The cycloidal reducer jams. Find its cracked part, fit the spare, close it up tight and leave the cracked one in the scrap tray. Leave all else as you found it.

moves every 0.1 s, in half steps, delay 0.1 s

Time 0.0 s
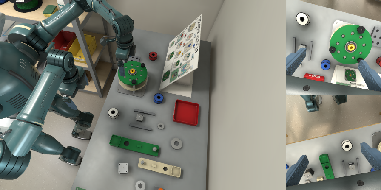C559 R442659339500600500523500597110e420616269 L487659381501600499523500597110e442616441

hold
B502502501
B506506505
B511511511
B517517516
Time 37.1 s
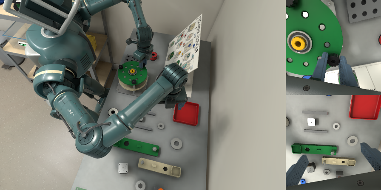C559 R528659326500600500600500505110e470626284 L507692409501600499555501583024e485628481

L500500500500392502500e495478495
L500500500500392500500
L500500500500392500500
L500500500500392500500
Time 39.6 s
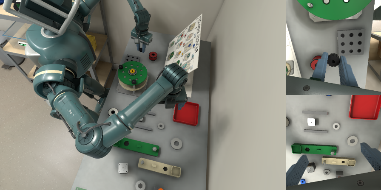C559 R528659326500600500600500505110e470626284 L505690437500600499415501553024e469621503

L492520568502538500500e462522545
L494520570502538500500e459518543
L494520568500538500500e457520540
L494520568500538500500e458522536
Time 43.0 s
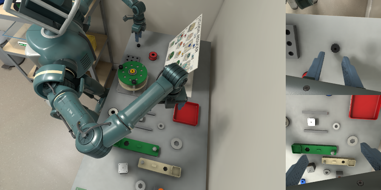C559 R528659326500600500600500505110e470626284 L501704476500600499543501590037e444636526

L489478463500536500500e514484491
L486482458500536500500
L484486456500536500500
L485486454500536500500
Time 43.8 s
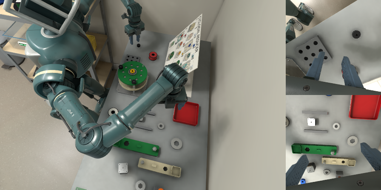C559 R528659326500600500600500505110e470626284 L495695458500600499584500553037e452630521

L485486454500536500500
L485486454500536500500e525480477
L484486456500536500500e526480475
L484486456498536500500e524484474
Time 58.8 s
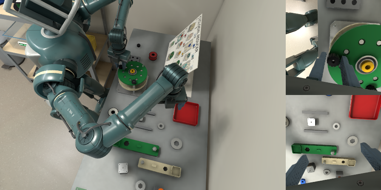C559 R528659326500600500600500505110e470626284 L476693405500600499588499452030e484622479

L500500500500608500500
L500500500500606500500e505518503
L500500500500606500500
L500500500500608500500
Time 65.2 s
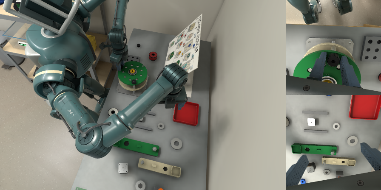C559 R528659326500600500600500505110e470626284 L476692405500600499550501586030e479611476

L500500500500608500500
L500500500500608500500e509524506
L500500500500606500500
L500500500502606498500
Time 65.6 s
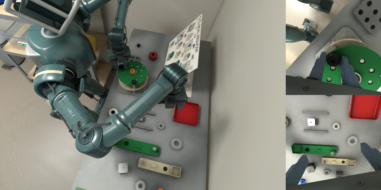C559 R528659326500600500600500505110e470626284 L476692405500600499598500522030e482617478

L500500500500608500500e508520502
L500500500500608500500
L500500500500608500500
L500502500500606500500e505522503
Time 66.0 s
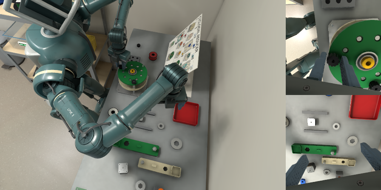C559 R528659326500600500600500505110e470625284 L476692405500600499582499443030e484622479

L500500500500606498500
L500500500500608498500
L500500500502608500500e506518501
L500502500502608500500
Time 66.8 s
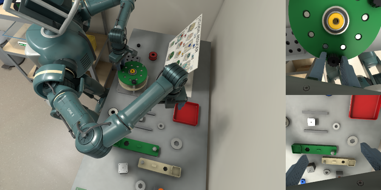C559 R528659326500600500600500505110e470625284 L476692405500600499436500423030e486631480

L500500500500606500500
L500500500500600500500
L500500500500562500500e500502498
hold
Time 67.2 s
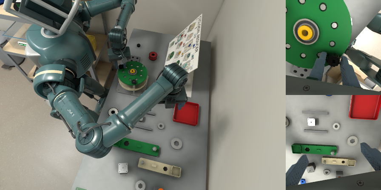C559 R528659326500600500600500505110e470626284 L476692405500600499401500487030e486635480

L498500500500502500500
hold
L500500500500500500500
hold
L500500500500500500489
hold
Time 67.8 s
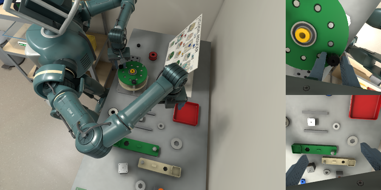C559 R528659326500600500600500505110e470626284 L476692405500600499400500491030e486634480

hold
hold
L500500500500476500500
L500500500500432500494
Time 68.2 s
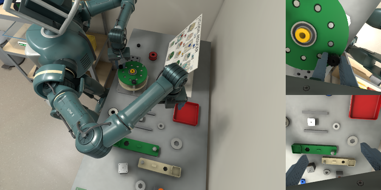C559 R528659326500600500600500505110e470626284 L476692405500600499401500488024e486634480

L500500500500402500500
L500500500500394500500e496482497
L500500500500392500500
L500500500500392500500
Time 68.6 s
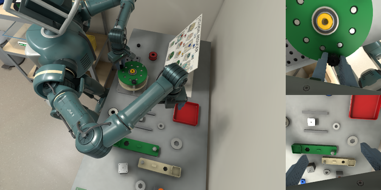C559 R528659326500600500600500505110e470626284 L476692405500600499433500425024e486631480

L500500500500392500500e496482499
L502500500500392500500
L502500500498392500500
L502500500498392500500e494480499
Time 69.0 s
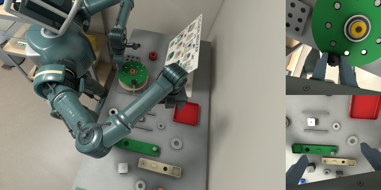C559 R528659326500600500600500505110e470626284 L476692405500600499510499401024e485628480

L502500500500392500500
L500500500500392500500
L502500500500392500500e493476496
L500500500500392500500
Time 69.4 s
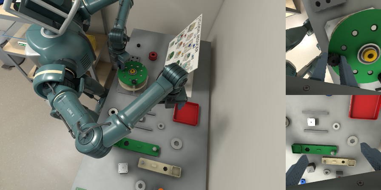C559 R528659326500600500600500505110e470626284 L476692405500600499580500440024e484624479

L500500500500392500500
L500500500500394500500e493476496
L500500500500392500500
L500500500500392500500
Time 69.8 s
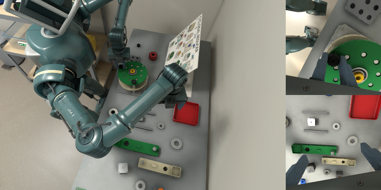C559 R528659326500600500600500505110e470626284 L476692405500600499598500518024e482619478

L500500500500392500500e489472494
L500500500500392500500
L500500500500392500500
L500500500500392500500e486468489
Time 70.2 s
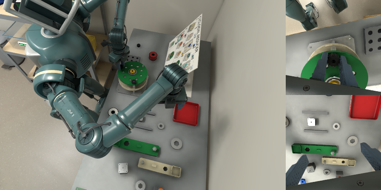C559 R528659326500600500600500505110e470626284 L476692405500600499553501585024e480613477

L500500500500392500500
L500498500500394498500
L500498500500392500500e482468486
L500498500500392500500
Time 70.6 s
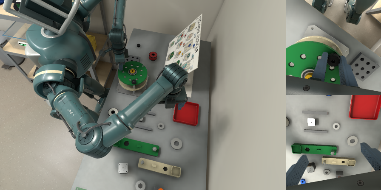C559 R528659326500600500600500505110e470626284 L476692405500600499474501597024e477607474

L500498500500392500500
L500498500500392500500e478464479
L500498498500418500510
L500498498500462500506
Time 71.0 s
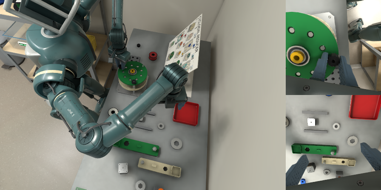C559 R528659326500600500600500505110e470626284 L476692405500600499413500549024e473599471

L500500500500490500500
hold
hold
hold
L500500500500546498500
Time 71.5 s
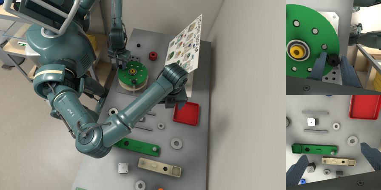C559 R528659326500600500600500505110e470626284 L476692405500600499408500540030e472597470

L500500500500592498500
L500500502500608500500e520534520
L500500502500608500500
L500500500502606500500
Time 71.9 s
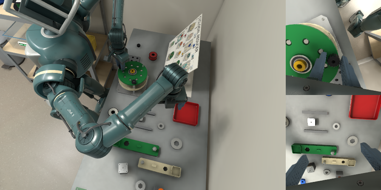C559 R528659326500600500600500505110e470626284 L476692405500600499443501582030e475603473

L500500500502608500500e516530511
L502500500500608500500
L500502500500608500500
L500502500500606500500e513528507
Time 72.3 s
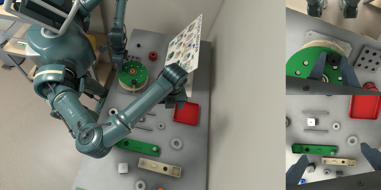C559 R528659326500600500600500505110e470626284 L476692405500600499522501598030e479610476

L500500500500606500500
L500500500500608498500
L500500500502608498500e509522504
L500500500502608500500
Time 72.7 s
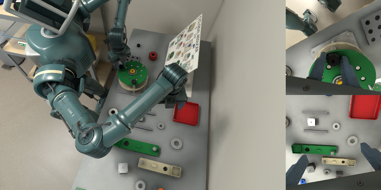C559 R528659326500600500600500505110e470626284 L476692405500600499586500550030e482617478

L500500500500608500500e506520501
L500500500500606500500
L500500500500608500500
L500502500500608500500e505520503
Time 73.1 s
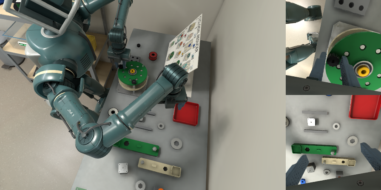C559 R528659326500600500600500505110e470626284 L476692405500600499596499471030e483621479

L500500500500608500500
L500500500502606498500
L500500500500606500500
L500500500500608500500e504516503
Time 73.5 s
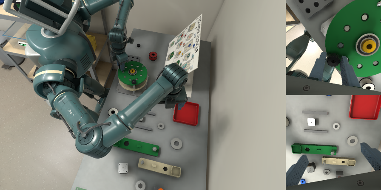C559 R528659326500600500600500505110e470626284 L476692405500600499543499410030e485626480

L500500500500608500500
L500500500500608500500
L500502500500606500500e504516503
L500500500500608500500
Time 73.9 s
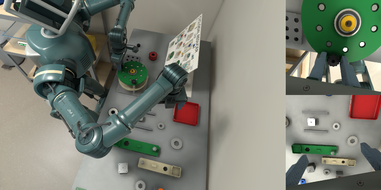C559 R528659326500600500600500505110e470626284 L476692405500600499463499407030e486631480

L498500500500608500500
L500500500500608498500e502510498
L500500500500600498500
L500500500500562500500
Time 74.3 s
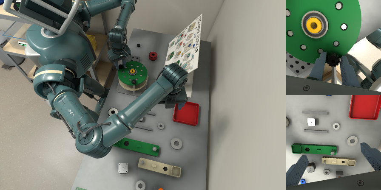C559 R528659326500600500600500505110e470625284 L476692405500600499407500464030e486634480

hold
L500500500500502500500
L500500500
L500500500500500500489
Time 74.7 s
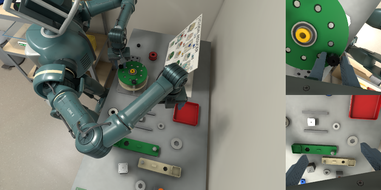C559 R528659326500600500600500505110e470625284 L476692405500600499400500491030e486635480

hold
hold
hold
L500500500500492500500
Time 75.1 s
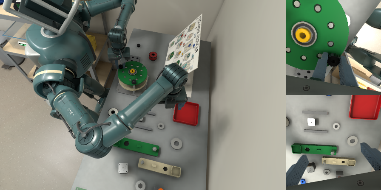C559 R528659326500600500600500505110e470625284 L476692405500600499400500491023e486635480

L500500500500454500494
L500500500500414500500e497484495
L500500500500396500500
L500500500500392500500
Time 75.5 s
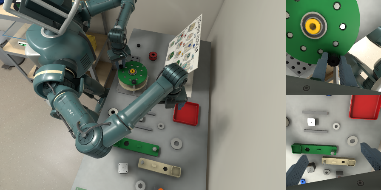C559 R528659326500600500600500505110e470626284 L476692405500600499414500449023e486633480

L500500500500392500500e496480497
L500500500500394500500
L500500500500392500500
L500500500498392500500
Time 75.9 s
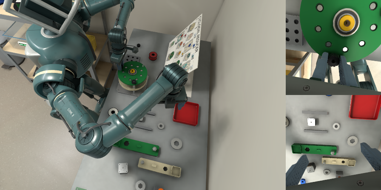C559 R528659326500600500600500505110e470626284 L476692405500600499479500402023e485629480

L500500500498392500500e494480501
L500500500500392500500
L500500500500392500500
L500500500498392500500e494480499
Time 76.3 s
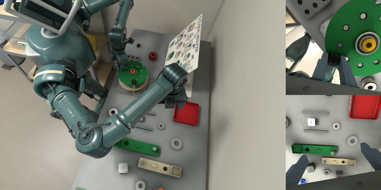C559 R528659326500600500600500505110e470626284 L476692405500600499558499418023e485626479

L500500500498392500500
L500500500500392500500e493476496
L500500500500392500500
L500500500500392500500e491472496
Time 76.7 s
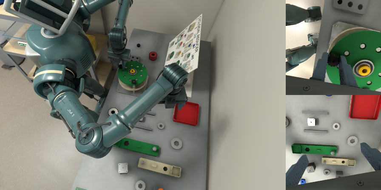C559 R528659326500600500600500505110e470626284 L476692405500600499599500487023e483621479

L500500500500392500500
L500500500500392500500
L500500500498392500500
L500500500498392500500e487470493
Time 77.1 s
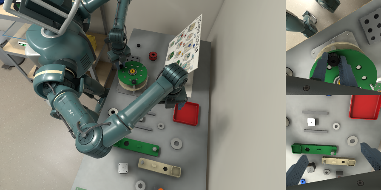C559 R528659326500600500600500505110e470626284 L476692405500600499576501564023e481616478

L500500500500394500500
L500500500500394500500
L500500500500392500500e486470489
L500500500500392500500
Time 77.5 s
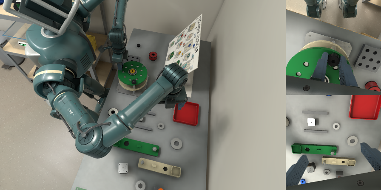C559 R528659326500600500600500505110e470626284 L476692405500600499505501600023e479610476

L500500500500392500500e482466486
L500500500498392500500
L500500500498392500500
L500498500500400500500e477466481
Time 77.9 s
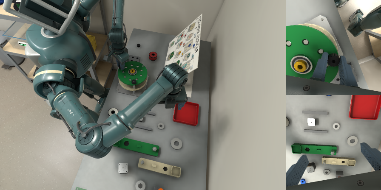C559 R528659326500600500600500505110e470626284 L476692405500600499430501571023e475602473

L500496500500438500500
L500494498
L500496500500498500500
hold
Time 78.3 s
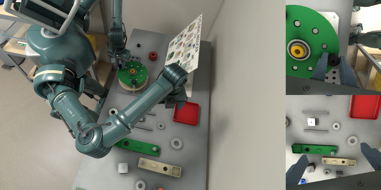C559 R528659326500600500600500505110e470626284 L476691405500600499408501540023e472598470

hold
L501482506500508500500
L503468515500516500500
L509476538500524500500
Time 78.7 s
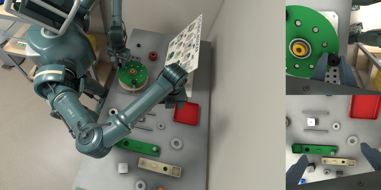C559 R528659326500600500600500505110e470626284 L476688406501600499410501544023e471597472

L514492560500532500500
L517502569500538502500
L517504569502538500500
L515506568502538500500e477522565
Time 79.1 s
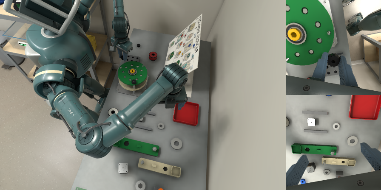C559 R528659326500600500600500505110e470626284 L480687419500600498424501565023e468601486

L515510568502538500500
L515514566500536500500
L515518566500536500500
L515520566502538500500
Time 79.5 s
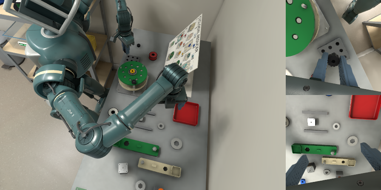C559 R528659326500600500600500505110e470626284 L483689434500600498445501584023e463608501

L516522564502538500500
L516524564500538500500e466532546
L516524564500538498500e462530545
L516522564500536498500e465538542
